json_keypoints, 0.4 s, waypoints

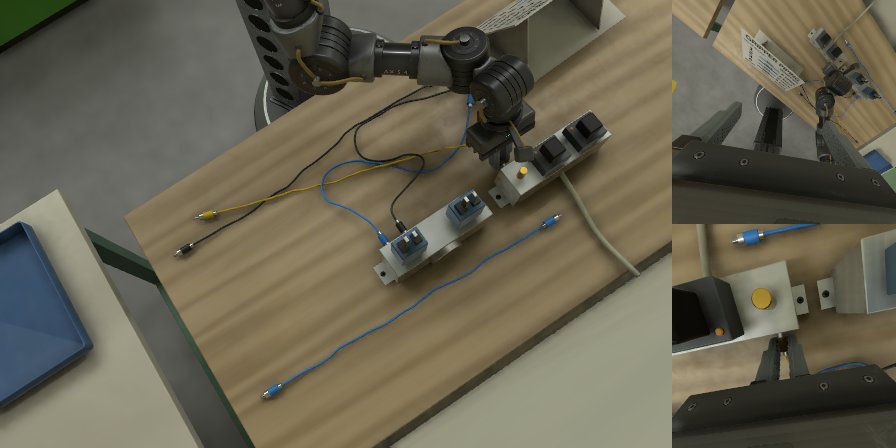R 525 -237 40, 22 -12 -97, -47 -88 0, 12. L 455 2 572, 0 0 -100, 0 -100 0, 110. Base. Camera 535 -691 1111, -19 18 -96, 87 48 -8
{"right": {"points": [499.1, -223.2, 156.6, 532.7, -222.8, 40.3, 517.8, -251.2, 40.3]}, "left": {"points": [455.3, 2.4, 691.5, 455.5, -62.7, 571.6, 455.4, 67.3, 571.5]}, "base": [0.0, 0.0, 0.000]}

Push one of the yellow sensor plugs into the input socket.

{"right": {"points": [507.1, -228.3, 157.0, 539.2, -234.2, 41.1, 529.8, -251.9, 41.1]}, "left": {"points": [457.2, 0.6, 691.2, 457.1, -64.4, 571.2, 457.1, 65.6, 571.3]}}
